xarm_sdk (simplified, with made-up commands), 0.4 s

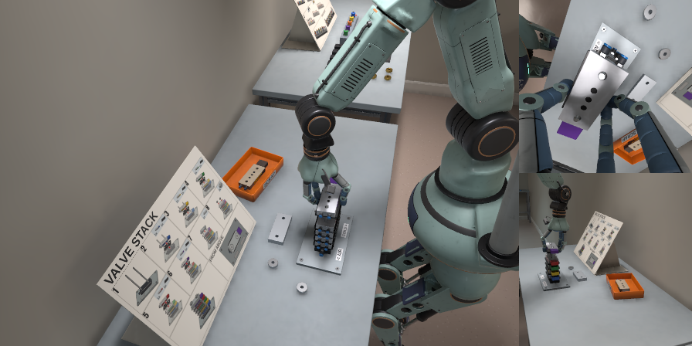R 313 155 159, -8 -1 -100, 100 0 -8, 33, tips 0 -59 146, 6 5 146, -5 5 146. Base. Camera 208 827 887, 27 -68 -68, -95 -31 -6
arm.set_servo_cartesian([313.0, 154.6, 158.9, -175.2, 0.8, 89.8])
arm.set_gripper_position(195)
arm.move_thumb(0.0, -58.5, 146.2)
arm.move_index(5.7, 4.7, 146.0)
arm.move_middle(-5.1, 4.6, 146.1)
base.move(0.0, 0.0, 0.0)

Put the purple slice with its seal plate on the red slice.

arm.set_servo_cartesian([312.1, 154.6, 145.2, -177.8, 0.7, 89.8])
arm.set_gripper_position(190)
arm.move_thumb(0.0, -25.8, 141.3)
arm.move_index(-16.5, -16.0, 125.0)
arm.move_middle(14.8, -16.4, 127.0)
base.move(-0.1, 0.0, 0.0)
